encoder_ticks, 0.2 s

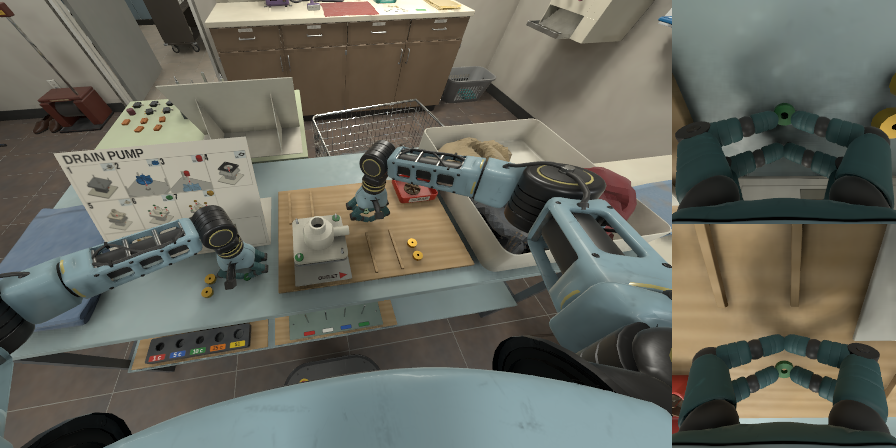R joints 76 35 -93 83 80 -77 -41, 522 -169 31, 0 0 -100, 1 100 0, 0, tips 19 -6 108, 19 7 108, -19 13 108, -19 -13 108. L joints 62 51 -87 109 66 -78 -31, 414 192 -7, 0 0 -100, 1 100 0, 10, tips 19 13 108, 19 -13 107, -19 -7 108, -19 6 108. Torso joints 713. Base. Head -9 54. Camera 126 -11 583, 57 -9 -82, -15 -99 0
2914,2452,989,2988,2958,1167,1579,0,19,-6,108,19,7,108,-19,13,108,-19,-13,108,2748,2631,1057,3288,2803,1162,1700,10,19,13,108,19,-13,107,-19,-7,108,-19,6,108,713,0,0,2048,1949,2668

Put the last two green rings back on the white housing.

2914,2451,989,2987,2958,1167,1579,0,19,-5,107,19,4,106,-19,11,107,-19,-10,107,2749,2631,1057,3290,2804,1160,1702,6,19,12,107,19,-11,107,-19,-4,106,-19,4,106,713,0,0,2048,1949,2668
